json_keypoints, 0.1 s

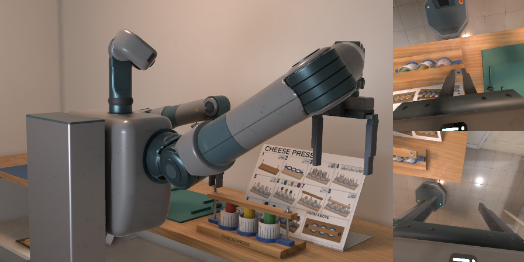R 352 -482 330, 0 0 -100, 0 -100 0, 128. L 509 86 161, 0 0 -100, -1 100 0, 22. Base. Camera -814 -1181 592, 69 71 -14, 72 -70 1
{"right": {"points": [352.3, -482.4, 450.1, 352.1, -408.2, 330.3, 352.1, -556.2, 330.0]}, "left": {"points": [509.2, 86.1, 280.7, 508.8, 107.0, 160.7, 509.1, 65.0, 160.7]}, "base": [0.0, 0.0, 0.000]}

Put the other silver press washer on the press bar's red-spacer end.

{"right": {"points": [351.9, -482.4, 450.1, 351.8, -408.3, 330.2, 351.8, -556.3, 330.0]}, "left": {"points": [508.4, 86.2, 272.0, 508.2, 102.1, 151.9, 508.4, 70.0, 152.0]}, "base": [-0.1, -0.1, 0.000]}
